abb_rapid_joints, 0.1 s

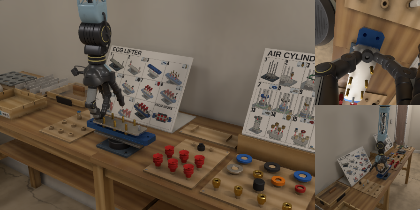R joints -8 71 0 106 0 4 -1, 612 85 897, 0 0 -100, 99 16 0, 19, tips 0 -23 175, 30 105 171, 0 19 178, -30 105 171. Torso joints 867. Base. Camera -280 -721 1381, 79 50 -36, 53 -85 -1
MoveAbsJ [-8.5,70.7,0.2,105.6,-0.3,3.6,-0.6], vmax, fine, tool0;
g_MoveTo 18.7;
Set_thumb [0.0,-22.6,175.1];
Set_index [30.3,105.3,171.5];
Set_middle [0.0,19.4,178.0];
Set_ring [-30.3,104.9,171.4];
Set_torso [867.3];
Set_base [0.0,0.0,0.0];

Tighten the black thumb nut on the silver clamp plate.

MoveAbsJ [-8.9,70.6,-0.2,105.8,6.2,3.5,6.2], vmax, fine, tool0;
g_MoveTo 4.1;
Set_thumb [0.0,-12.8,171.7];
Set_index [30.3,100.3,174.5];
Set_middle [0.0,1.1,170.3];
Set_ring [-30.3,97.9,175.4];
